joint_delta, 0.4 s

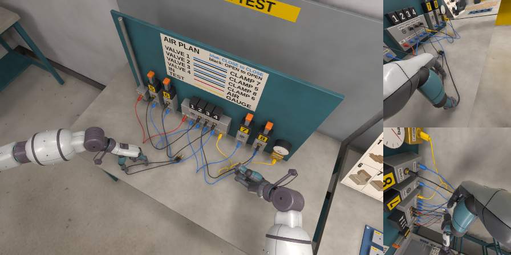R joints 90 57 -52 84 116 -71 118, 826 -262 976, 20 98 -3, 0 -3 -100, 8, tips 24 38 133, 26 78 135, 9 54 93. L joints 94 61 -74 110 90 -49 3, 661 167 820, -22 -21 -95, -72 70 1, 51, tips 22 -9 153, 21 -108 154, 8 -54 93. Torso joints 376. Base. Camera 467 -288 1949, 40 25 -88, 48 -87 -3

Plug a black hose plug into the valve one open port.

R501501500502500500502499t500500500i500500500m500500500 L488555501534437539609501t498502499i499500500m500500500 T499 B500500500
